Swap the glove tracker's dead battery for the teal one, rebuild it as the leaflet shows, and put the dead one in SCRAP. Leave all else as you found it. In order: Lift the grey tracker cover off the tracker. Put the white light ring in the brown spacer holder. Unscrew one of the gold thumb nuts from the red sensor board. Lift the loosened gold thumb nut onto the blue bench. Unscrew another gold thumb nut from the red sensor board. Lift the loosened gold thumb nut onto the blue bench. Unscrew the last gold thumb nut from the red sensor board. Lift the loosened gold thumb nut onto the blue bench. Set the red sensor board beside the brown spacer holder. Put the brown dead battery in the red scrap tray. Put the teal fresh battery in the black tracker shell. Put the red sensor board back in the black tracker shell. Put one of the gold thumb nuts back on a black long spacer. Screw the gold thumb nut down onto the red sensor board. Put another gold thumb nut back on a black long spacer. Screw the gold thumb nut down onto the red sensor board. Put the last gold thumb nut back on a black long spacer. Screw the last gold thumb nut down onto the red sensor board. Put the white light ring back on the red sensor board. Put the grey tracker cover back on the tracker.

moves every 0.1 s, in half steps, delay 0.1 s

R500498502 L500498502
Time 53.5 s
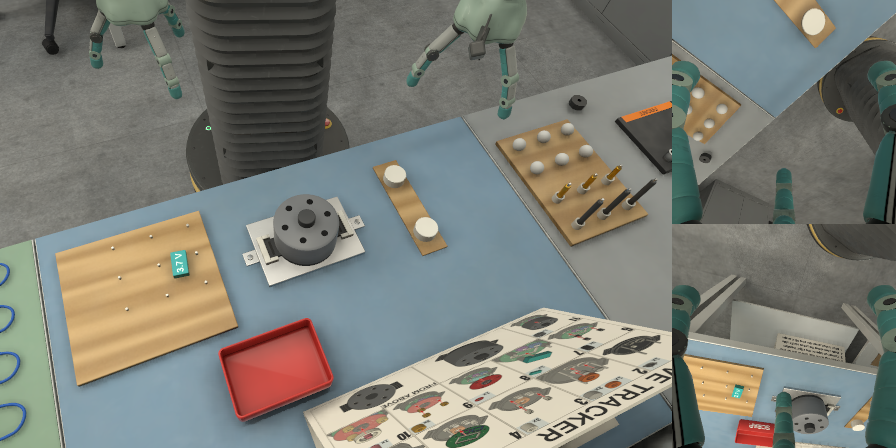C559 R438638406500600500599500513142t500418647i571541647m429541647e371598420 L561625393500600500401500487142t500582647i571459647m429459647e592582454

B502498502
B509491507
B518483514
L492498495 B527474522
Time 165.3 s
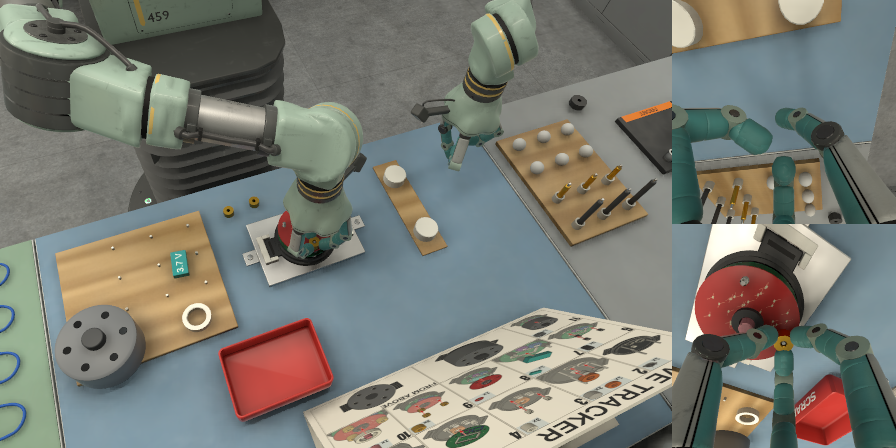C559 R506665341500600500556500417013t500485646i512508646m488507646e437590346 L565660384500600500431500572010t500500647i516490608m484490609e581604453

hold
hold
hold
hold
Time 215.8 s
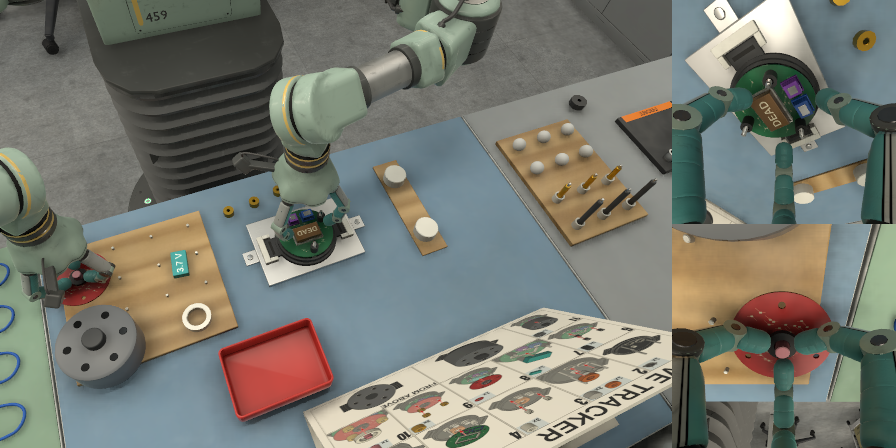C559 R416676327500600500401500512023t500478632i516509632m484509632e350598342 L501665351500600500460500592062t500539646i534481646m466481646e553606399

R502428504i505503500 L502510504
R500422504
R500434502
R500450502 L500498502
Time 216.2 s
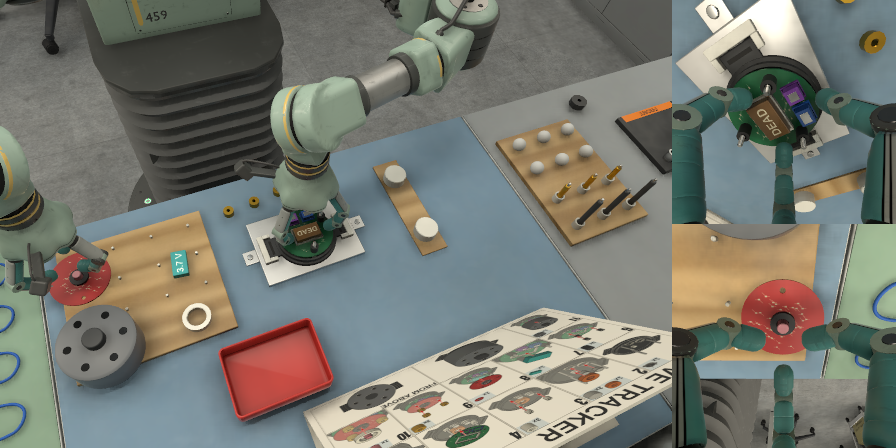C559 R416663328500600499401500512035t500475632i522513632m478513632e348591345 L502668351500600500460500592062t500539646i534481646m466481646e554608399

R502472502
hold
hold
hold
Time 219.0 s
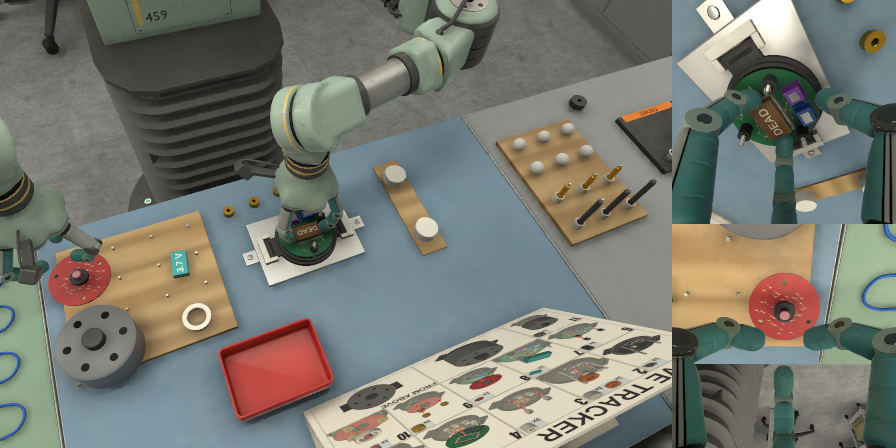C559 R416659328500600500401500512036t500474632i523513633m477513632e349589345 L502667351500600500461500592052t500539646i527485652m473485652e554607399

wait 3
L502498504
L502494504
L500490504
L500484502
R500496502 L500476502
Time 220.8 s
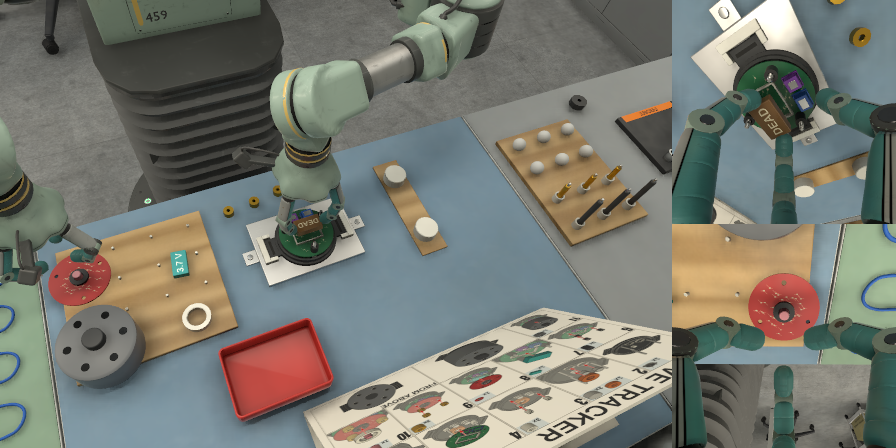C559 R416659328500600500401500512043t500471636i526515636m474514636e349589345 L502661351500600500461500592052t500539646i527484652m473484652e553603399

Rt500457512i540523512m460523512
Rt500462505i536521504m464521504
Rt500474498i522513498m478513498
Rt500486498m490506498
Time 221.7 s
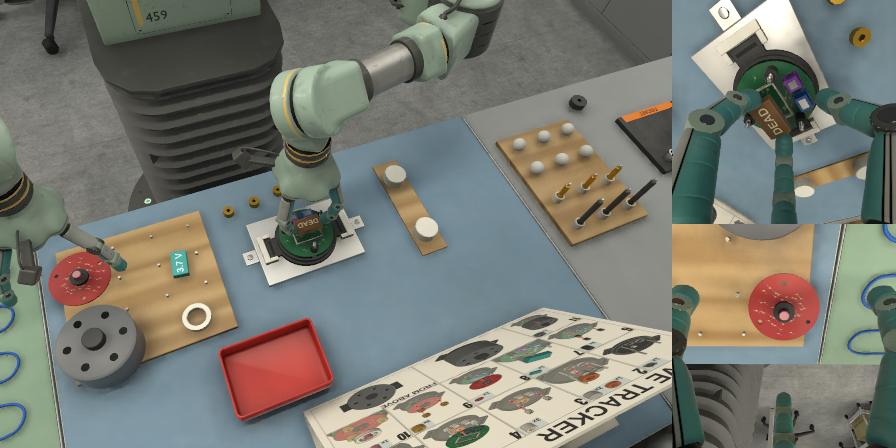C559 R416659328500600500401500512142t500420647i569540647m431540647e349589345 L502661351500600500461500592050t500538646i527485652m473485652e553602399

R515498506500496500500t500511500i490494500 L530464519498492500500
R531496509500492500500t500507499i491495499m509495499 L553472532500490500500t500496500i486504495m512503496
R543496513500490500500t500506500i490495500m510495500 L580484545500486500500t500496500e554498560
R549496511500488500500t500505500i490494500m510494500 L597496555500484500500t500496500i487502496e564510575
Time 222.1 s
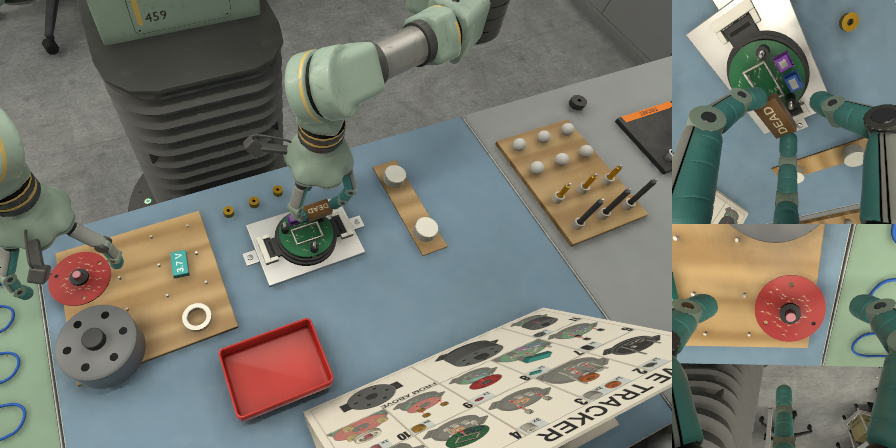C559 R420659328500600500400500508114t500434647i556532647m444532647e352589343 L509656355500600500455500589043t500532646i526491650m473490650e559599406

R549498511500488500500t500506500i489494500m510494500 L608506562500482500500t500496500
R549496511500488500500t500507500i490494500m510494500 L612506564500482500500t500496500i488501496
R547498513500488500500t500508500i490494500m510494500 L614508564500482500500t500496500
R547496513500488500500t500508500i490494500m510494500 L612506564500482500500t500496500
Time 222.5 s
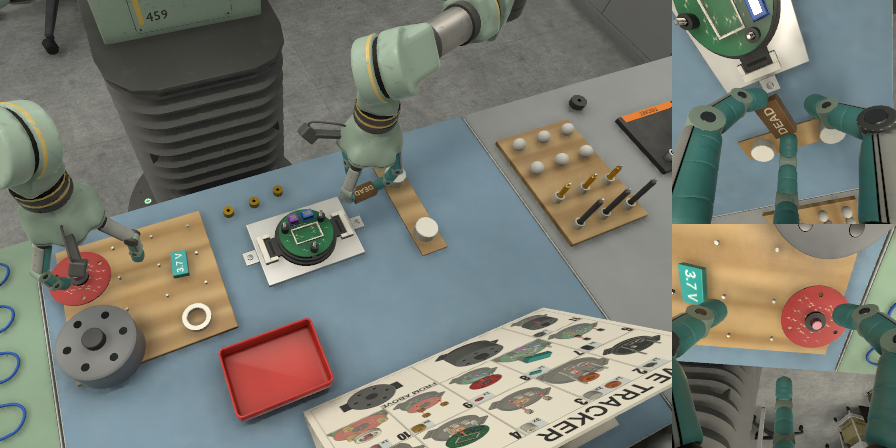C559 R429659330500600500400500501090t500442647i544525647m456526647e360588340 L529657366500600499446501584040t500527646i526491650m473490650e571601422

R547496511500488500500t500508500i490494500m510494500 L612506562500482500500t500496500i489501496
R547496511500488500500t500508500i496497500m504497500 L612506562500482500500t500496500i489501497m512501496
R547498511500488500500t500508500i496498500m504498500 L608506560500484498500t500496500i490500497
R547498511500488498500t500511500i498499500m503499500 L601506557502484498500t500495500i490500497
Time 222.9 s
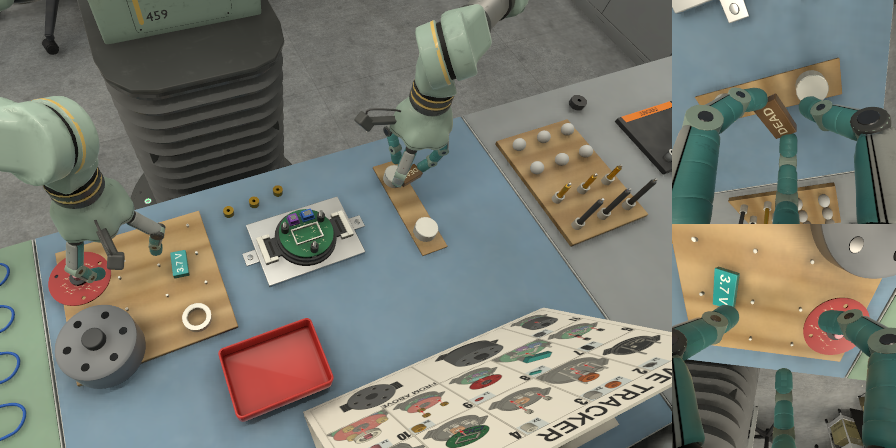C559 R437659332500600500400500493072t500452647i536521647m464521647e368587337 L549659376500600499437500578037t500522646i526490649m473490650e579602441

R547498511500488498500t500502499i495497499m505497499 L583504549502486498500t500495500m510501497
R545498511500488498500t500505499i491495498m510494498 L568502539500488500500t500495500i490500497
R545498511500488500500t500501500i499500500m500499500 L549500529500492500500t500495500i491500497m509500497
R545498509500488500500t500505500i498499500m502499500 L536500522t500495500
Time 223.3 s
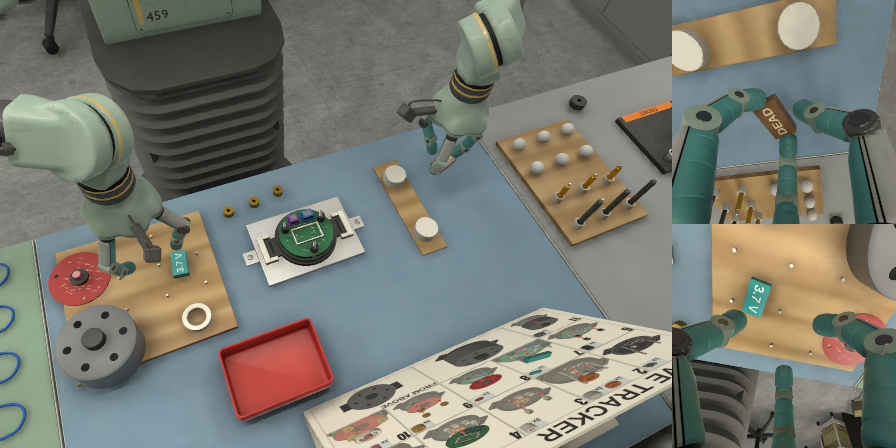C559 R445659333500600500401500487058t500457646i530517646m470517646e374587336 L561660383500600500432500573034t500517646i527489649m473490649e581603450

R545496511500488500500i504502501m496503501 L519498512500498498500t500495500
R545498511498488500500t500502500 L507498507500498498500t500495500i492500498m508500498
R543504511498488500500 Lt500495500
R537512508500488498500i502501500 Lt500495500
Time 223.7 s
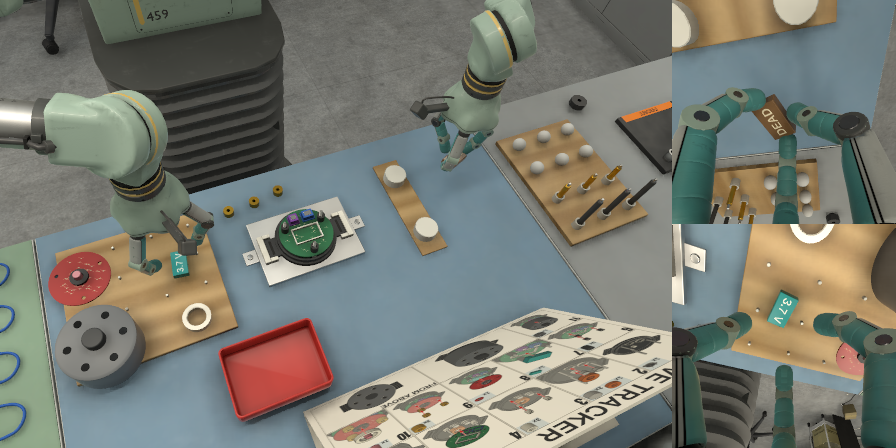C559 R454659335500600500402500479061t500461646i533519646m467519646e385586335 L565660385500600500431500572030t500510646i527489649m473489649e582603454

R526522505500488498500m499500500 Lt500495500
R512526503500490498500 L496496500t500495500
R502520502 Lt500498498i488503496m512503496
Lt500496496i483506493m517506493
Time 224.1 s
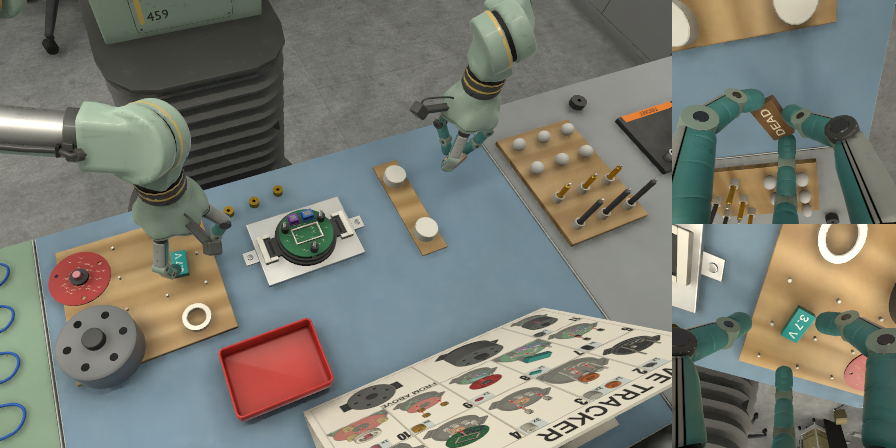C559 R458663335500600500404500473062t500461646i534519646m467519647e389589334 L565660385500600500430500572028t500507647i527488649m474488649e582603454

Lt500493495i480509492m520509492
Lt500493496i481507492m519507492
Li481506493m519506493
Lt500494497
hold
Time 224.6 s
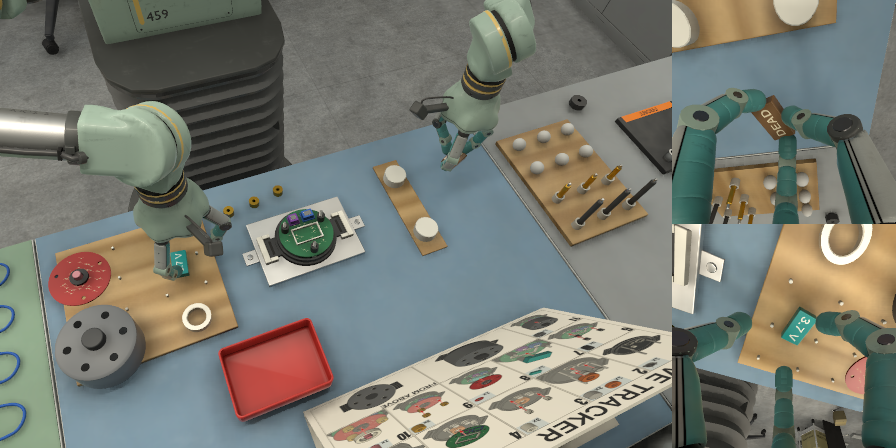C559 R458664335500600500404500473062t500461646i534519646m466519647e389589334 L565660385500600500430500572026t500506645i526489648m474489648e582603454

R496498500 L496496502
R494498499 L494496501
hold
L496496500
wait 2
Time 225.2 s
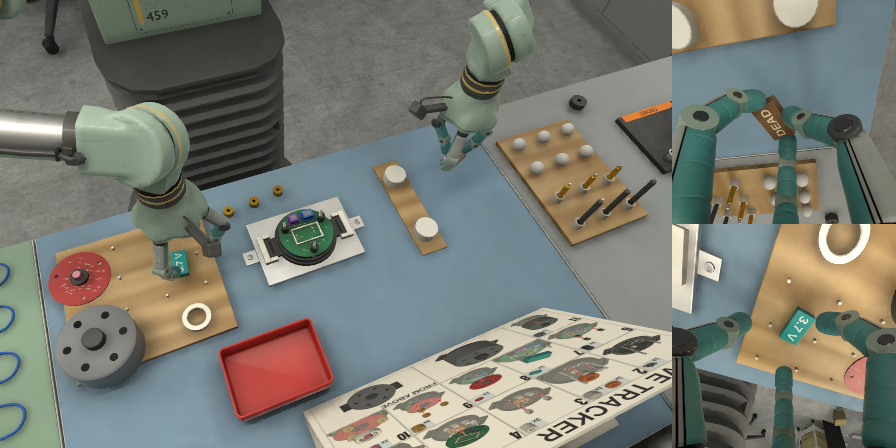C559 R457664335501600500404500473062t500461646i534519646m466519647e388589334 L564660385500600500430500572026t500506645i526489648m474489648e582603454

R496514502
R496530502
R494544503
R496544502500502500500
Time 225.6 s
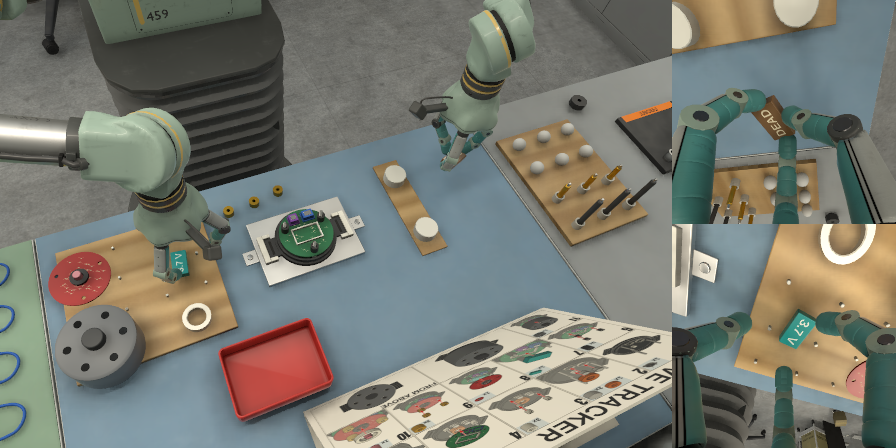C559 R457667335501600500404500473062t500461646i534519646m466519647e388591333 L564660385500600500430500572026t500506645i526489648m474489648e582603454

R496536504
R498522502
R498510502
hold
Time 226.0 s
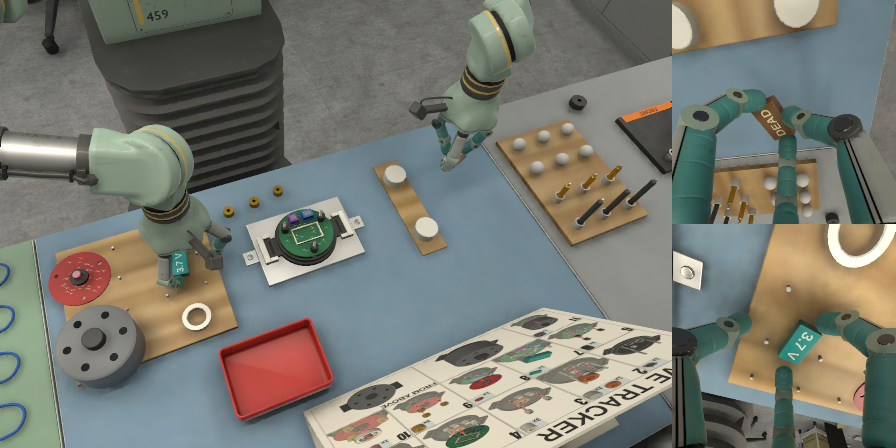C559 R457673335500600500404500474062t500461646i534519646m466519647e389595332 L564660385500600500430500572026t500506645i526489648m474489648e582603453

Li481505493m520505493
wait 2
Ri497498501m503498501
hold
Ri497498501m503498501
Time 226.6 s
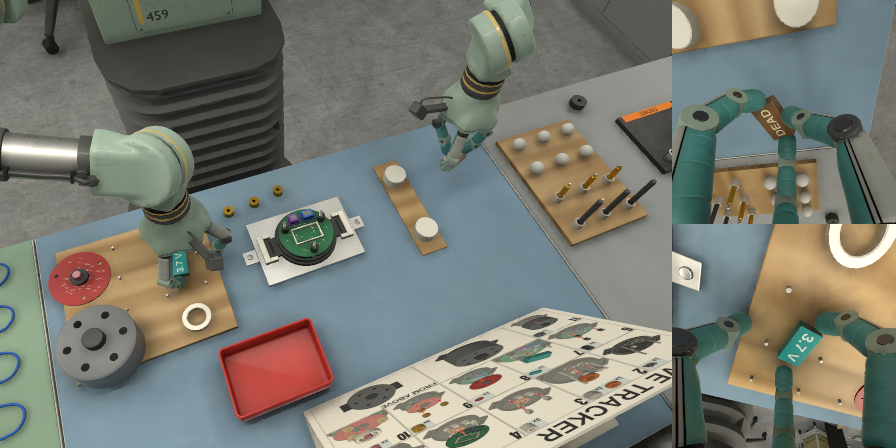C559 R457673335500600500404500474060t500461646i533519647m467519647e389596332 L564660385500600500430500572026t500506645i527489648m474489648e582603454

Ri496498501m504498501
hold
Ri496498501m504498501
Ri496498501m504498501
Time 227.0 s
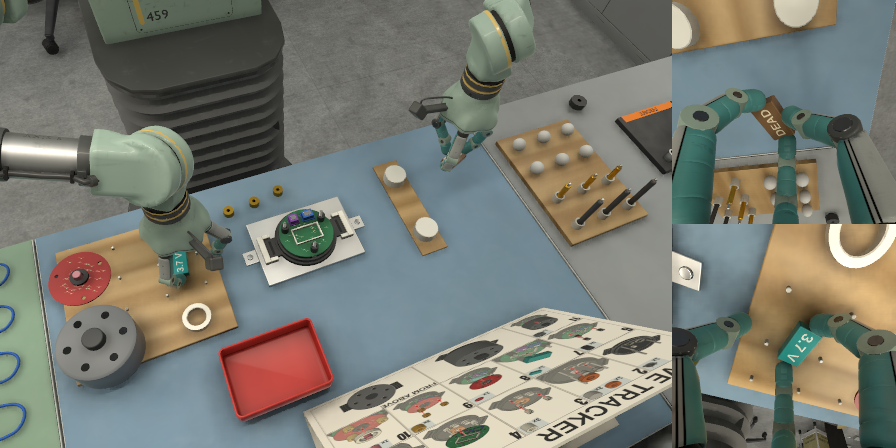C559 R457673335500600500404500474054t500461646i528516648m472516648e389596332 L564660385500600500430500572026t500506645i527489648m474489648e582603454

hold
Ri496498501m504498501 Lt500495498i480504493
hold
Ri496499501m504499501
hold
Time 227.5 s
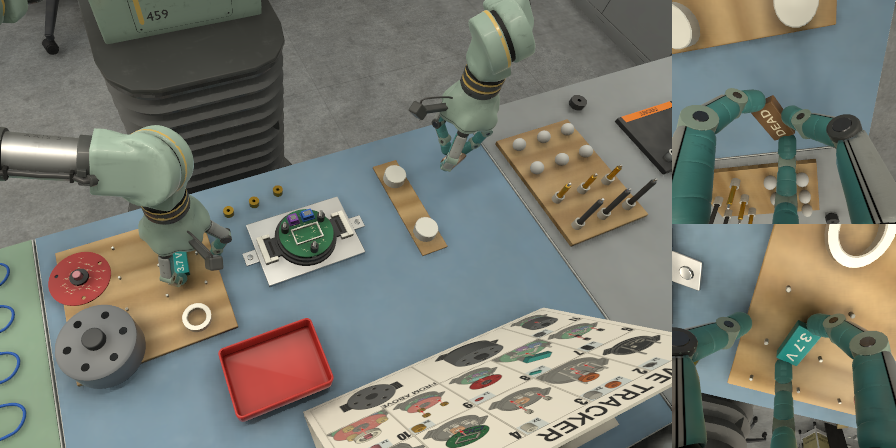C559 R457673335500600500404500474052t500461646i528515651m473515651e389595332 L564660385500600500430500572026t500506646i526488648m474489648e582603454

Ri496499501m505500501
Ri495500501
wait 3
R498498502m506498499
R498492502
R498484502500496500500 Li480505493m521504492
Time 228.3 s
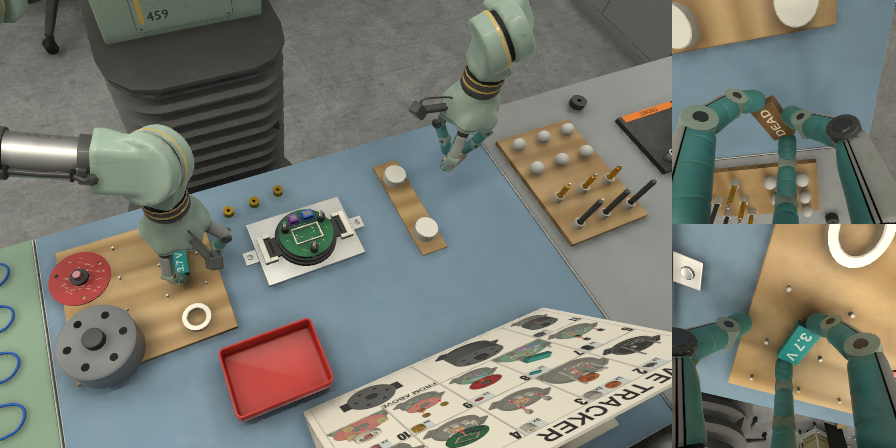C559 R457673335500600500404500474052t500461646i527516652m473515652e389595333 L564660385500600500430500572026t500506646i526488648m474489648e582603453

R500466502500486500500m506498499
R504450504500470500500
R525440513500446500500
R550440521500422500500
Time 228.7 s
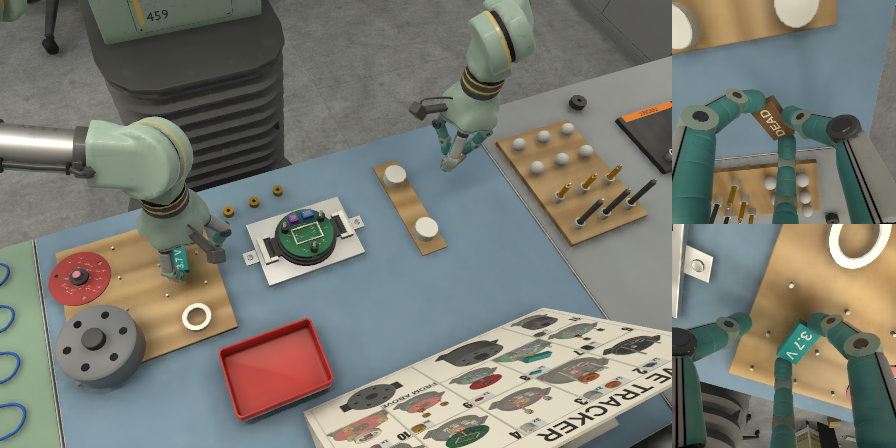C559 R458667336500600500407500463052t500461646i528516653m474514652e390590333 L564660385500600500430500572026t500506646i526488648m474488648e582603454

R575456530500406500500
R591476534500400500500
R598490539500398500500
R598496539500398500500
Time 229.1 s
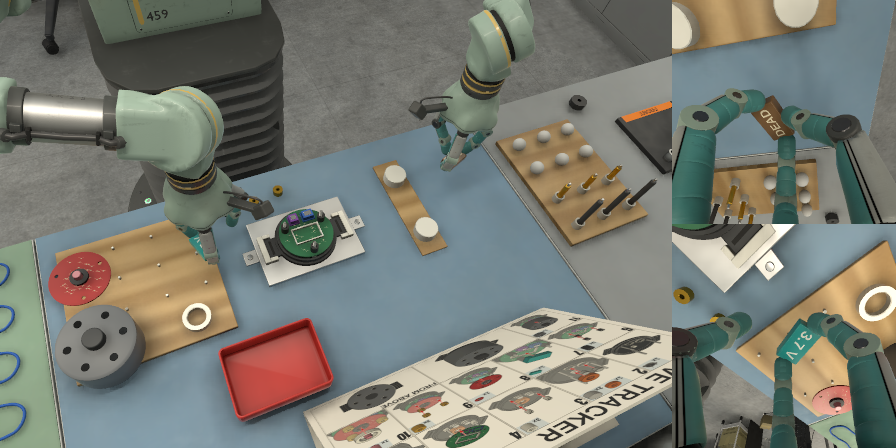C559 R471660341500600500440500420052t500461646i528516653m474514652e405585336 L564660385500600500430500572026t500506646i526488648m474488648e582603453

R598498541500398498500
R596498540500398498500
R592498538500402498500
R585498535500410498500
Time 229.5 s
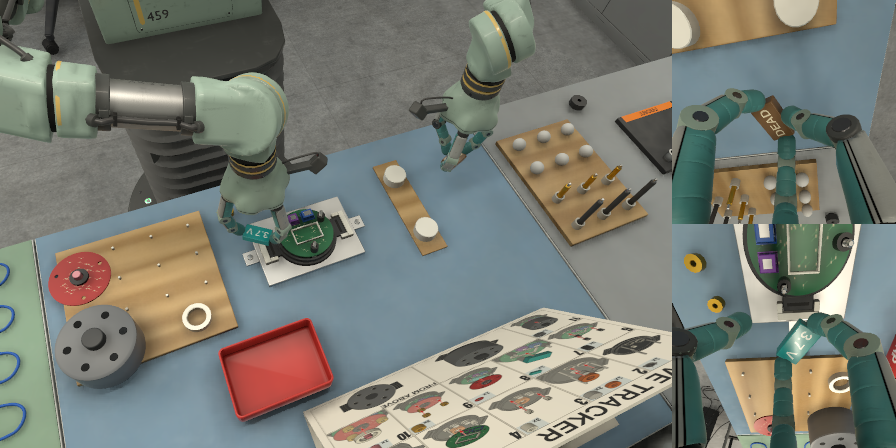C559 R489660347500600500498500400052t500461646i528516653m474514652e422585340 L564660385500600500430500572026t500506646i526488648m474488648e582603453

R567498527500430498500
R546498519498450498500
R523498511498472500500
hold
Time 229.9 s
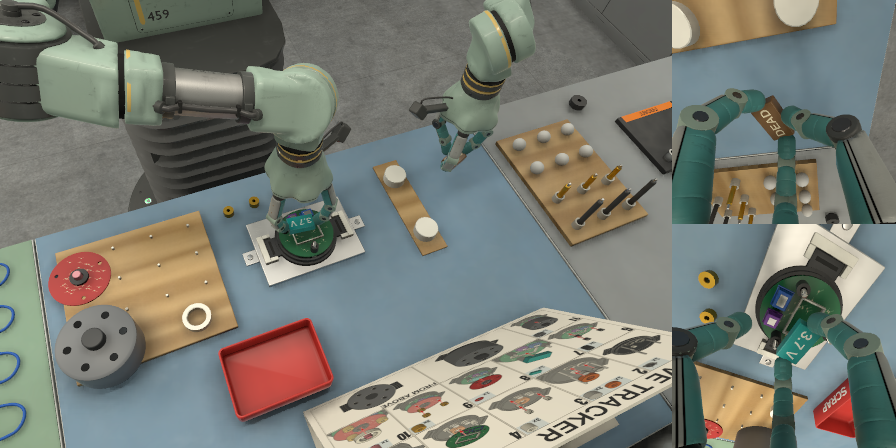C559 R500661352500600500538500407052t500461646i528516653m474514652e432585344 L564660385500600500430500572026t500506646i526488648m474488648e582603453

R500496502
R498496502500500498500
hold
hold
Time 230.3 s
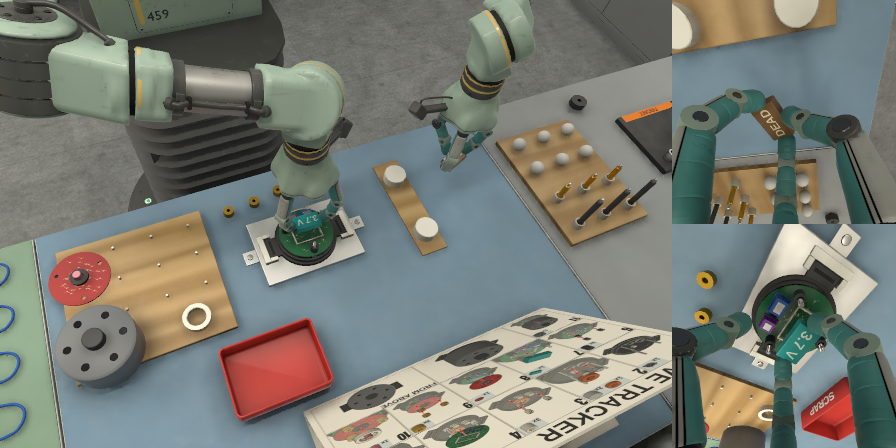C559 R501660352500600500541500409052t500461646i528516653m474514652e432585345 L564660385500600500430500572026t500506646i526488648m474488648e582603453

R496506498508500497500
R496512496517500496500
R497518494523500494500 Lt500497498i479504493m521505492
R497518494523500496500
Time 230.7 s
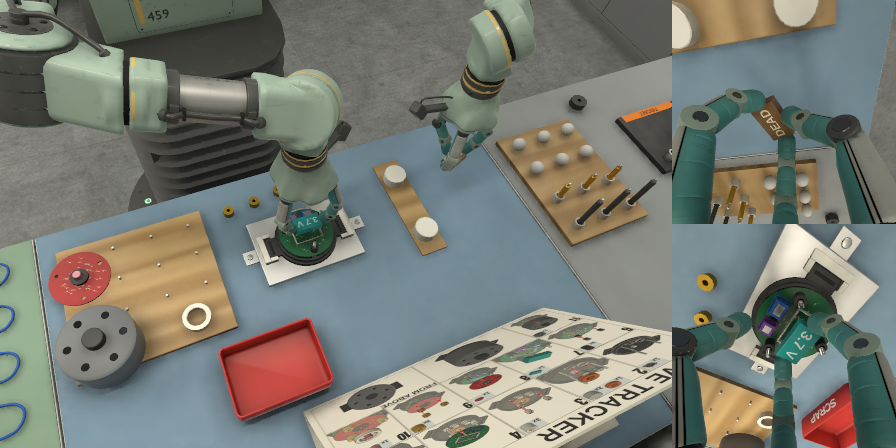C559 R501662352502600506541504409052t500461646i528516653m474514652e431587343 L564660385500600500430500572026t500506646i526488648m474488648e582603453

R498516496516500498500
R498512500
R498508502
R498506502
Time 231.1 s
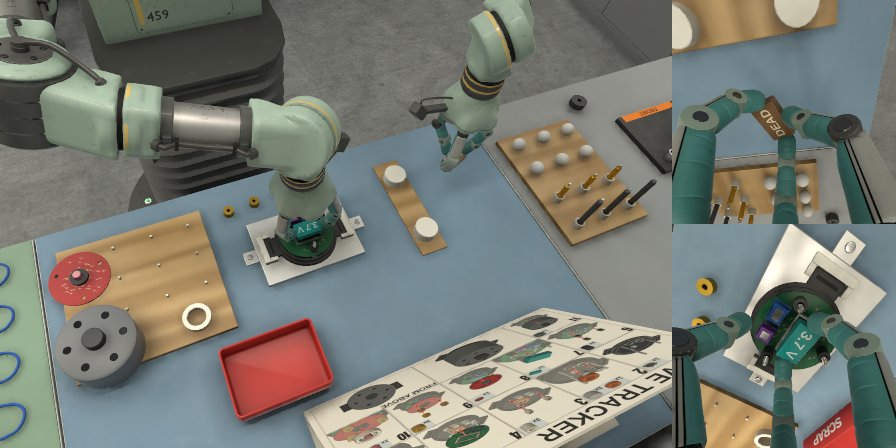C559 R501665351503599515541512410052t500461646i528516653m474514652e430593341 L564660385500600500430500572026t500506645i526488648m474489648e582603453

R496502498
R496500496
R496498496498500504500
R498500498495500508500
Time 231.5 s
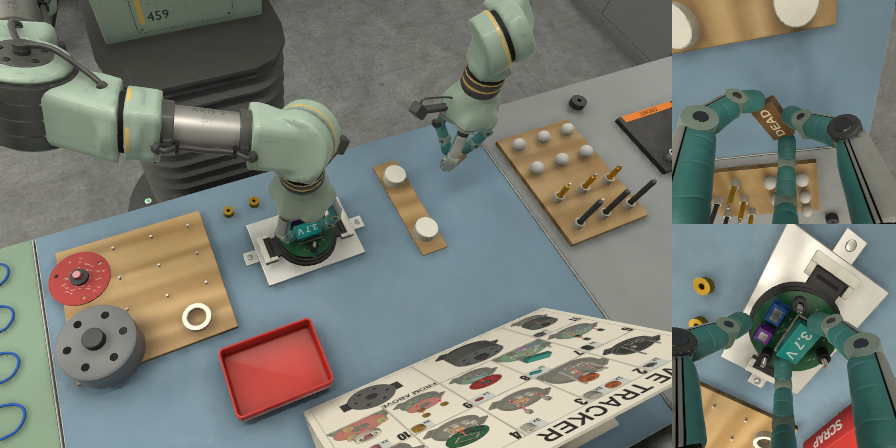C559 R501666351503599515541512410052t500461646i528516653m474514652e430593341 L564660385500600500430500572026t500506645i526488648m474489648e582603453

R502500500495500512500
R502502502495500512500
R502500502495500510500 Lt500497499
hold
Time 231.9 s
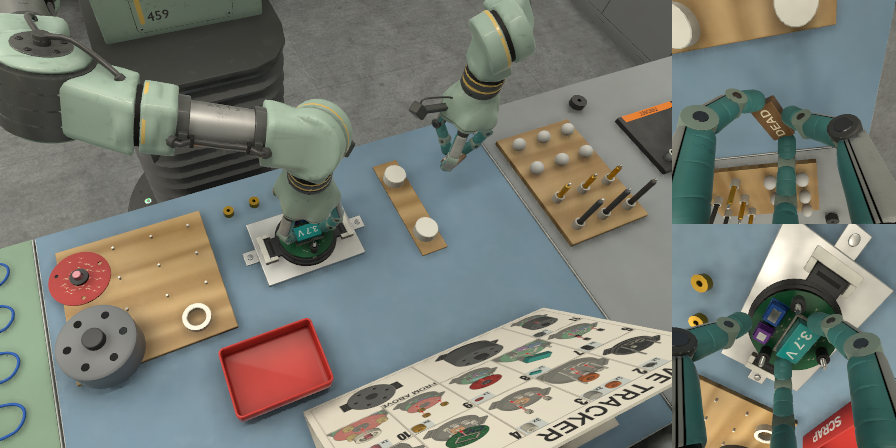C559 R502667350496599512540512409052t500461646i528516653m474514652e435592344 L564660385500600500430500572027t500506645i526488648m474489648e582603453

hold
hold
Li479504492
Ri506503500m495503500
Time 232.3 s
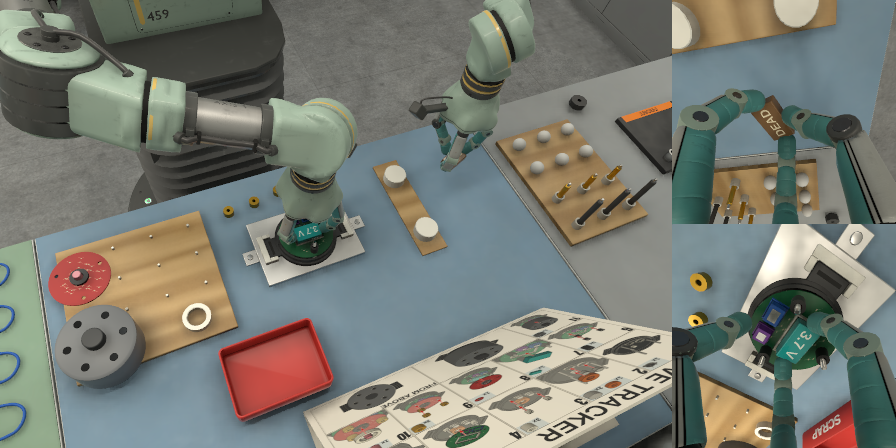C559 R502667350495599511540512409051t500461646i528516653m474514652e435592344 L564660385500600500430500572027t500507646i526488648m474489648e582603453

Ri503502499m497502499
Ri503503499m497502499
Ri503502499m497502499
R496498502i503502499m497503499
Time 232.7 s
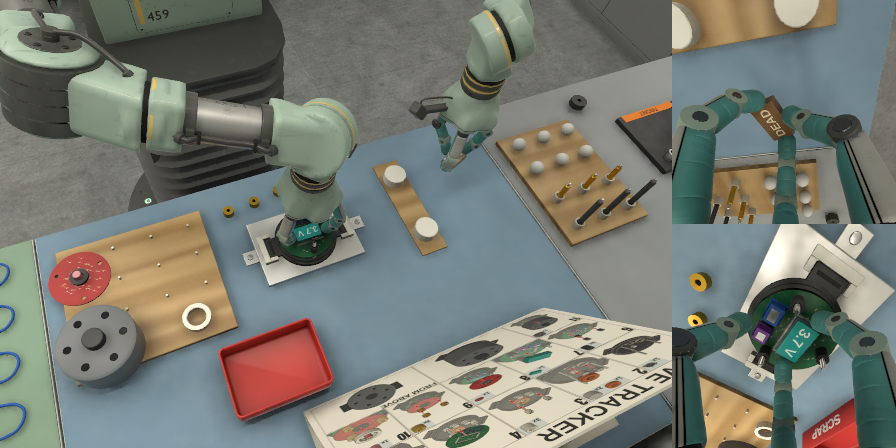C559 R502667350495599511540512409057t500461646i532518652m470516651e435592344 L564660385500600500430500572027t500507646i526488648m474489648e582603453

Ri503502499m497503499
Ri503502499m497502499
Ri503502499m497502499
R498498502i503502499m497502499
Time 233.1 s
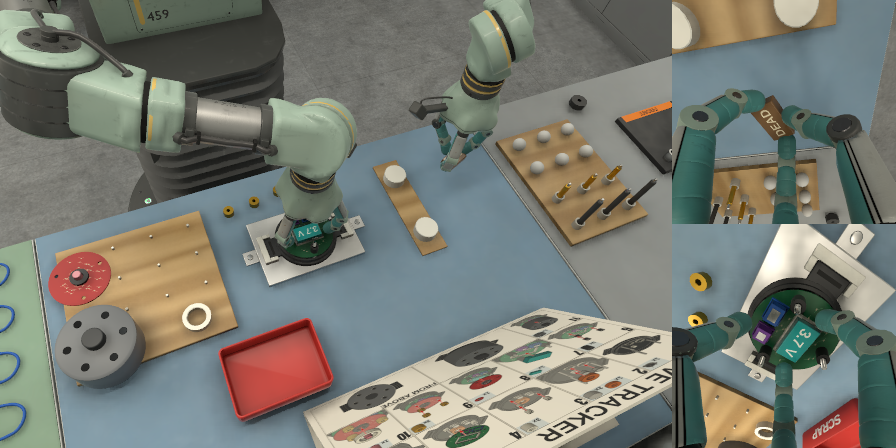C559 R502667350495599511540512409062t500461646i535520651m467519650e435592344 L564660385500600500430500572027t500507646i526488648m474489648e582603453

Ri503502499m497502499
Ri503502498m497502498
Ri503502498m497502498
Rm497502498
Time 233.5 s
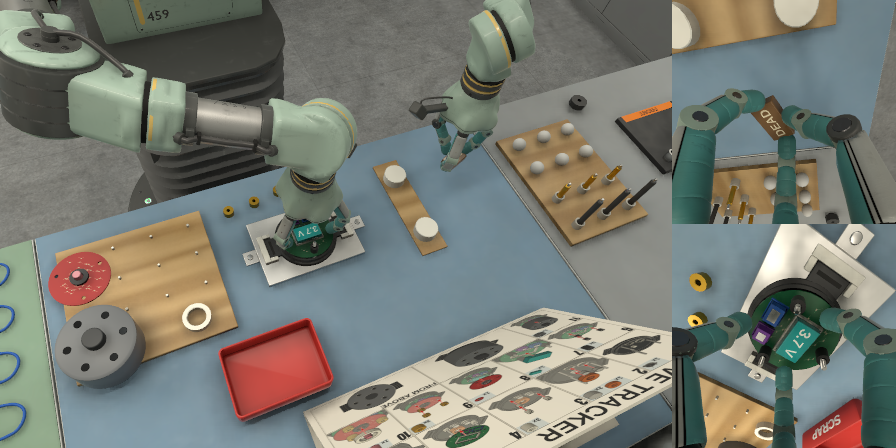C559 R502667350495599511540512409067t500461646i538522649m464521648e435592344 L564660385500600500430500572027t500507646i526488648m474489648e582603453

Ri500500499m499501499
R498496502i499499499
R496484502496500498500i498499499
R496470502492500495500
R496460502485500492500
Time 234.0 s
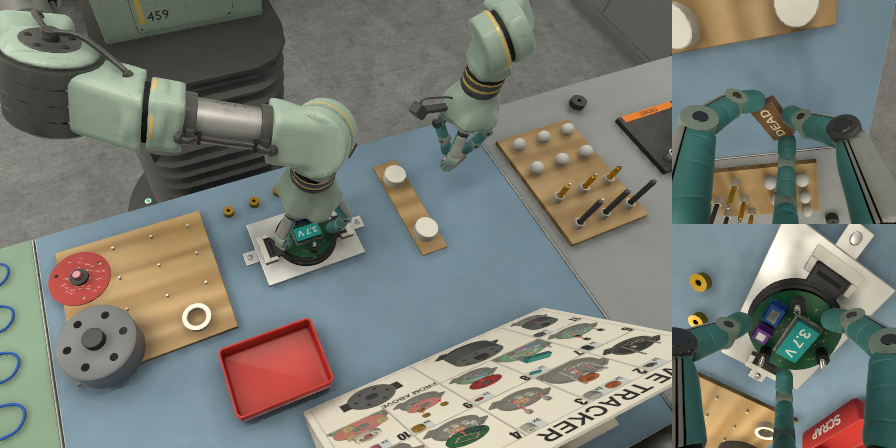C559 R502666350496599510540511409068t500461646i538522647m463522647e435590344 L564660385500600500430500572027t500507646i526488648m474489648e582603453

R496462504481500492500
R498474504485500494500
R498486504
hold
